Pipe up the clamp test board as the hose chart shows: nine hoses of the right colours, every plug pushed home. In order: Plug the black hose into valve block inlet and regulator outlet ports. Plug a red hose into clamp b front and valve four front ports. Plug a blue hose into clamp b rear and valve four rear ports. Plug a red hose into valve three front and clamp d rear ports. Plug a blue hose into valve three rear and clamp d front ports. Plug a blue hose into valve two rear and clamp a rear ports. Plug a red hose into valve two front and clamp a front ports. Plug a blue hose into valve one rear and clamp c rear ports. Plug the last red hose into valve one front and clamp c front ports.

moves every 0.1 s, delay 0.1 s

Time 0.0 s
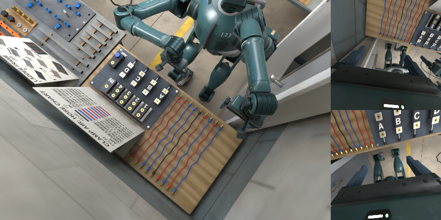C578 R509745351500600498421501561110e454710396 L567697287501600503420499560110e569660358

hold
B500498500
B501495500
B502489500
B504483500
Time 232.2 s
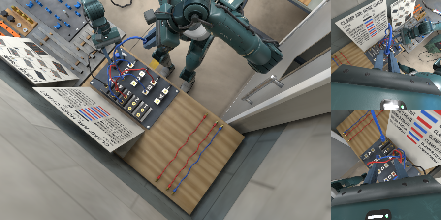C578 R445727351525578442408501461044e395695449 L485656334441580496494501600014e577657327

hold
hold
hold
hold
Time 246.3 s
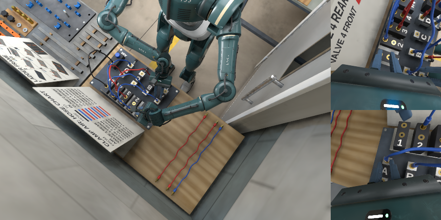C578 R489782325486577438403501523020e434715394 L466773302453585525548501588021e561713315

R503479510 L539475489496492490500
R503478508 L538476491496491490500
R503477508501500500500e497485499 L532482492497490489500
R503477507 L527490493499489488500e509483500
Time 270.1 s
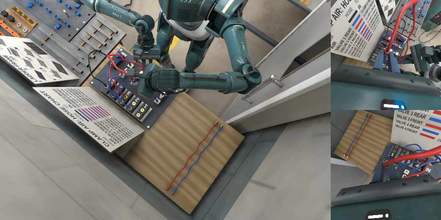C578 R481731337501577437400501500014e415686408 L470695315445580523540501592014e569680316

R527510500500510500500 L489540496500513500500
R525513499500509500500 L490540495500513500500
R521518497500507500500e525504480 L490540496500512500500
R516524497500505500500 L491540498500511500500
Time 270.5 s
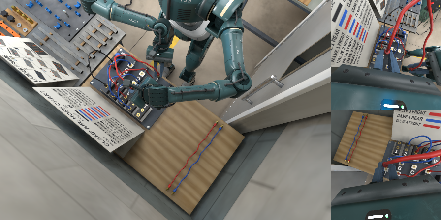C578 R492736337491577437401501515014e427686398 L466712313450580533556501583014e564688314

R511527497500503500500 L492540500499511500500
R506529498500502500500 L493540501499510500500e487516500
R503529498 L493539501500508500500
R502530498500501500500e506514495 L494540502500506500500
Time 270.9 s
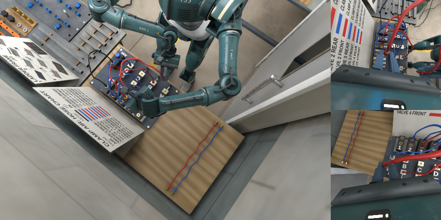C578 R497747335487577438402501521014e434692393 L462729313456580540569501572014e558696313

R502530498500501500500 L494541504500505500500
R502530498 L495541504500504500500
R502531498 L494542504500504500500
R501530498500500500500 L495542503500504500500
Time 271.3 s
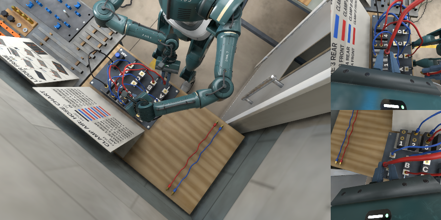C578 R498760334487577438402501522014e436698391 L459747314460580544575501566014e553703314

R500530498e505515498 L496542504499504500500
R499529499 L497541504499503500500e492518504
R500529500 L498541503500502500500
R500526501 L498537501
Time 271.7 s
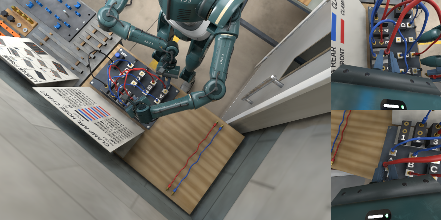C578 R498775334486577438403501522014e438707390 L457767316463581546579501562014e548714316

R501523501 L498533501
R500515501 L497523501
R500509501 L497514501
R500504500 L499506501
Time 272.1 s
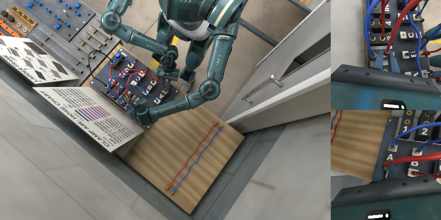C578 R498783334486577438403501522014e439712390 L456779316463580547579501561014e546719318

hold
hold
hold
hold
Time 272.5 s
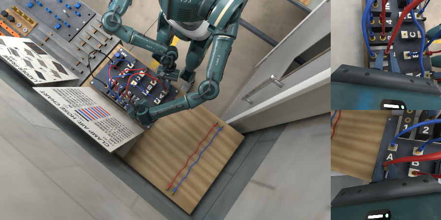C578 R498784334487577438403501522014e439712391 L456780316463580546579501561014e546720318

L500501499
L500502499
L500503499
L500504500
L500505500
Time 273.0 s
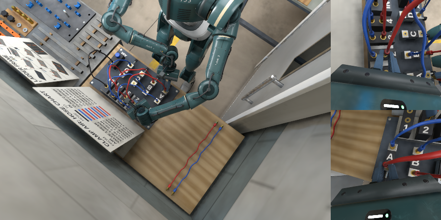C578 R498784334487577438403501522014e439712391 L456781316463580546579501562014e545720318

L500505500
L500505499
L500505500
L500504500
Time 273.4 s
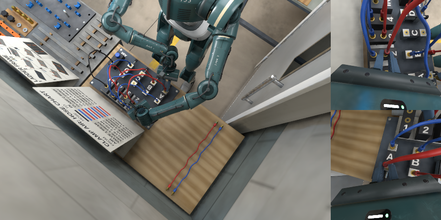C578 R498784334487577438403501522014e439712391 L456783316463580546579501562014e545721319

L500504500
L500505500
L500506501499500500500e499499500
L500507500
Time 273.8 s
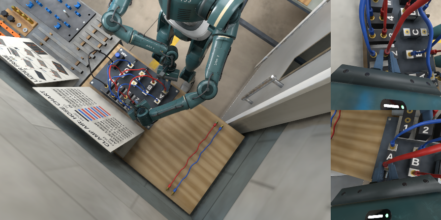C578 R499784334487577438403501522014e439712391 L456785316462580546579501561014e545722319

L500508500
L500509500
L499510500
L500511500
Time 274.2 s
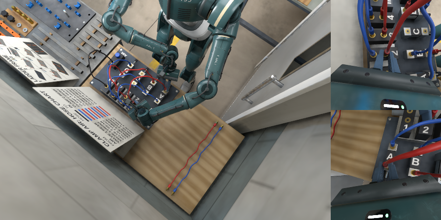C578 R499784334487577438403501522014e440712391 L456785316462580546579502561014e544722319

R499500500 L500510500
hold
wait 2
L500505500
L500504500
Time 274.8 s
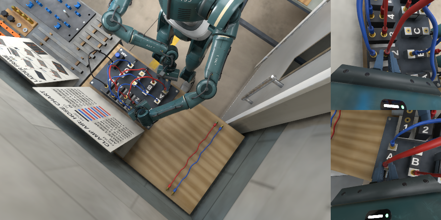C578 R499784334486577438403501522014e439712391 L456786316462580546579502561014e544723320

L500502500
hold
L500501500
hold
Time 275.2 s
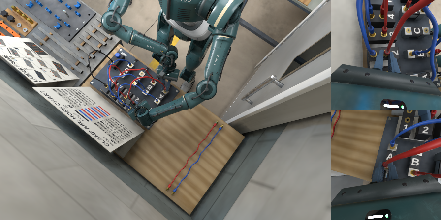C578 R498784334487577438403501522014e439712391 L456786316462580546579502561014e544722319

hold
R500501500
R500502500500501500500
R500504500
R500505500
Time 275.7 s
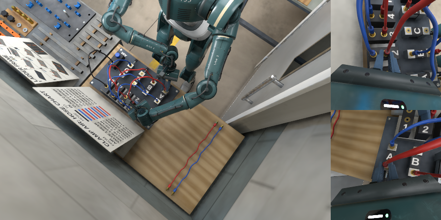C578 R498784334486577438403501523014e439713391 L456786316462581546579502561014e544722319

R500505500
R500505499
R500505499
R499505500
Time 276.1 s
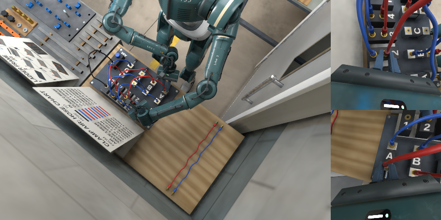C578 R498787334486577438403501523014e440714391 L456786316462581546579502561014e544722319

R499505501e500500499
R500505500
R499505500
R499506500
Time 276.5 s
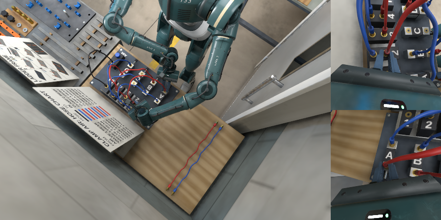C578 R498788334486577438403501523014e440715390 L456786316462580546579502561014e544723319

R499507499
R500508499
R500509499
R500510499
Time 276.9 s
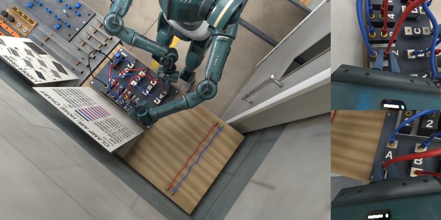C578 R498789334486577438403501523014e441716390 L456786316462581546579502562014e544723319

R500510499
R500508499
R500509499
hold
R500508499
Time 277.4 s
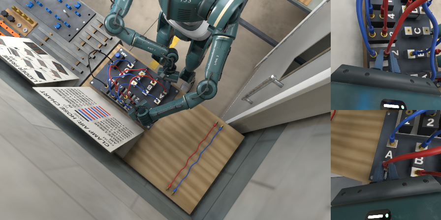C578 R498790334485576437403501523014e441717391 L456786316462581545579502562014e544723319

R500506499
R499504499
R499503499
hold
R499502499
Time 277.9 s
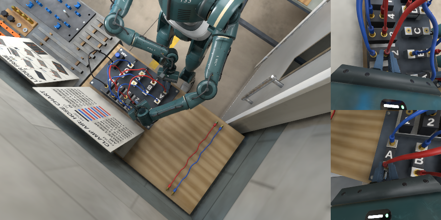C578 R498790334486577438403501523014e441717391 L456786316462581546579502562014e544723319

hold
hold
R499501499
R499500499500500500514 L500500500500500500514
R499500499500500500507 L500500500500500500507
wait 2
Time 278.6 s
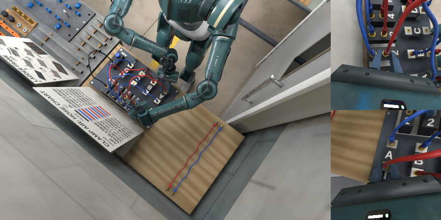C578 R498790334486577438403501523021e441716391 L456786316462581546579502561021e545723319

hold
hold
R501498501 L502496497
R501496504 L506492494e504492497
R501492507 L512485486500498499500
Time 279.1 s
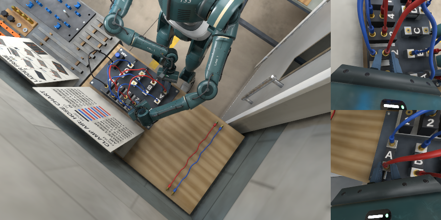C578 R498789334486577438403501523021e440716391 L457785315462581546579502562021e546721319

R502488510 L517480480499496498500
R503485511501500500500 L525476478497493496500
R504482511501499500500e497487499 L531473480495490495500
R504479510501499500500 L535473481494487494500
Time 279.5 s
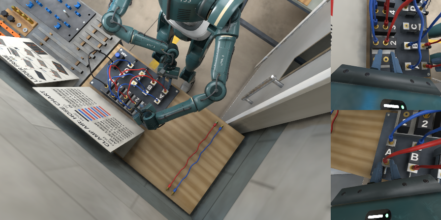C578 R499784338486578439403501523021e439714391 L465776307462583540574501567021e552717316

R504477509 L536474481494486493500
R502477507501499500500 L536475481494486493500
R501478505 L534476482495486492500e531477499
R501477504502499499500e496484500 L531482485496487491500
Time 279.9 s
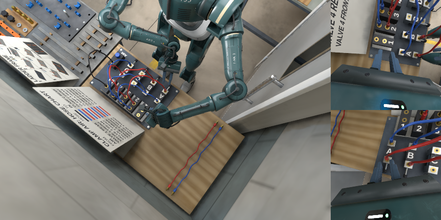C578 R500775342488578439402501521021e438708391 L481765299464590525558501581021e569707314

R501477504502499499500 L526489488497487490500
R499476504501498500500 L522496490498487489500e508488501
R498476504501497500500 L520500492499488488500
R495478504501497500500 L519503495500489488500
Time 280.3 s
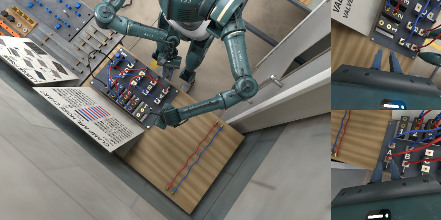C578 R500764344489580440402501519021e435701391 L493761294474595515541497591021e577701314

R492479505501497500500 L519504495500488488500
R491477504501496500500 L519502494499488488500
R491478504501496500500 L520502494499488488500
R489479504501495500500 L519502495500488489500
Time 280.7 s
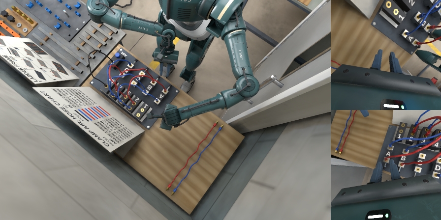C578 R497755346493581441401501513021e430695394 L502762292489599512524491597021e577698314

R487479503501495500500 L519503495500488488500
R487480502501495500500 L518502495499489488500
R488481501501495500500 L518502496499489488500
R488480501501495500500 L519502496500488488500
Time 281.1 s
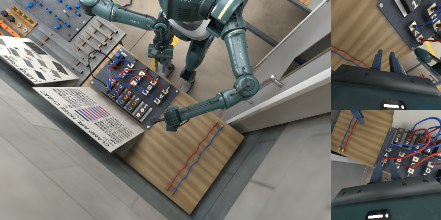C578 R492746347497581442400501506021e423690400 L510763291504599511504489599021e577697314

R487480502500496500500 L518501496500488488500e495495500
R486482503500495500500 L519501495499488488500
R485483504501495500500 L519502495499488488500
R483484502501495500500 L519502496500488488500
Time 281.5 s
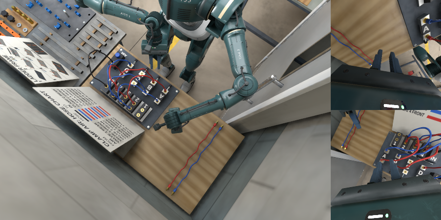C578 R487738348501582442400501499021e417686406 L519763289519597513485490598021e575695314

R482485500500495500504 L518502497500488488500
R480487501499494500500 L518502497499488488500
R479489502499494500504 L518502497499488488500
R478492503499495500500 L520502497500488489500
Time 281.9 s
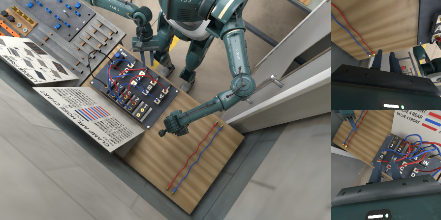C578 R478731348507582443401501489027e408684417 L528764288535592518463496593021e573696314

R479494502499495500503 L522503497501488489500
R479496501499494500500e488502524 L529509497503489489500
R479496501499494499500 L534514497505489489500e503506500
R478495501499495499500 L541518497506488490500
